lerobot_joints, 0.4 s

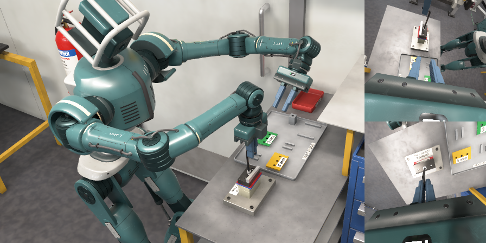R joints 96 7 -85 71 -87 97 73, 506 9 193, 0 0 -100, 15 99 0, 5. L joints 79 46 -62 69 -59 99 -69, 517 222 222, -19 -69 -70, -98 18 10, 24. Torso joints 413. Base. Camera 936 -938 1117, -46 65 -60, 86 49 -12
{"right_j1.pos": 95.7, "right_j2.pos": 7.5, "right_j3.pos": -84.8, "right_j4.pos": 71.1, "right_j5.pos": -86.6, "right_j6.pos": 97.5, "right_j7.pos": 72.8, "right_grip.pos": 4, "left_j1.pos": 78.8, "left_j2.pos": 46.0, "left_j3.pos": -62.1, "left_j4.pos": 68.6, "left_j5.pos": -58.9, "left_j6.pos": 98.5, "left_j7.pos": -69.2, "left_grip.pos": 22, "t1.pos": 413.2, "forward.pos": 0.0, "left.pos": 0.0, "turn_left.pos": 0.0}

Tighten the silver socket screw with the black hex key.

{"right_j1.pos": 95.6, "right_j2.pos": 7.4, "right_j3.pos": -84.8, "right_j4.pos": 71.2, "right_j5.pos": -86.6, "right_j6.pos": 97.4, "right_j7.pos": 73.0, "right_grip.pos": 23, "left_j1.pos": 78.8, "left_j2.pos": 46.0, "left_j3.pos": -62.1, "left_j4.pos": 68.6, "left_j5.pos": -58.9, "left_j6.pos": 98.5, "left_j7.pos": -69.2, "left_grip.pos": 22, "t1.pos": 413.2, "forward.pos": -0.1, "left.pos": 0.2, "turn_left.pos": 0.0}
